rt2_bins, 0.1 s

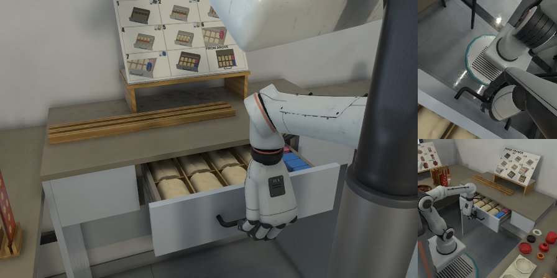R 386 1 44, 58 0 -82, -82 -1 -58, 0, tips 22 55 176, 31 76 178, 6 77 177, -17 80 173, -39 75 155. Base. Camera -208 331 583, 85 -29 -44, -33 -95 -1

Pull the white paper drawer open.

0 128 128 128 128 128 128 255 128 128 128 128 128 128 128 128 128 128 128 128 128 128 128 128 128 128
